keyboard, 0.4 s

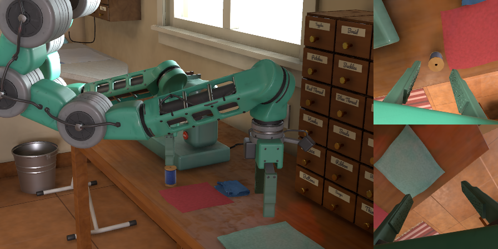R 161 489 1076, 0 100 0, 3 0 -100, 104. L -48 581 1550, 0 100 0, -3 0 -100, 60. Base. Camera 659, 0 29 96, 100 0 0

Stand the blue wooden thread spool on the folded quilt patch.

L> f48
